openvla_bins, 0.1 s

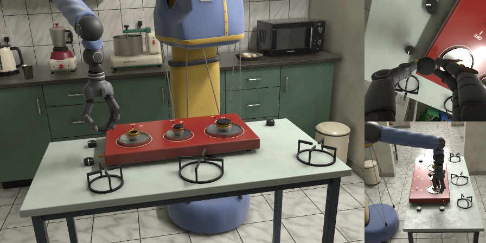R -303 15 1407, 4 94 34, 81 -23 53, 41, tips 0 -32 176, 15 32 178, -15 32 178. Base. Camera 632, -5 -94 -34

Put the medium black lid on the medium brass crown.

139 126 133 128 128 128 44 128 128 128 128 128 128 128 128 128 128 128 128
